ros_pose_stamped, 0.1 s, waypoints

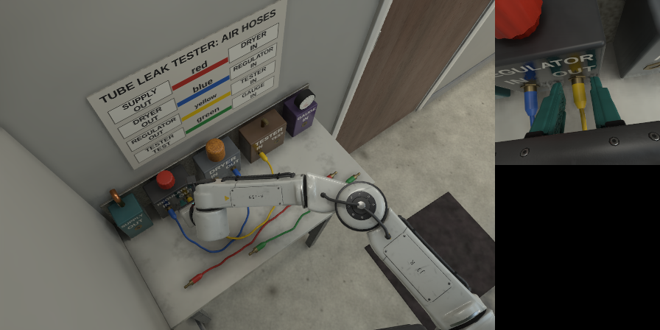R 1029 252 62, 65 0 -76, -1 -100 0, 34. Camera 626 328 1041, 37 -25 -90, -58 -82 -1
pose: {position: {x: 1.0287, y: 0.2525, z: 0.0622}, orientation: {x: 0.939, y: -0.002, z: 0.344, w: 0.001}}
gripper: {position: 0.0337}

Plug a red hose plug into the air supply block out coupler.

pose: {position: {x: 1.0283, y: 0.2526, z: 0.0620}, orientation: {x: 0.940, y: -0.001, z: 0.342, w: 0.002}}
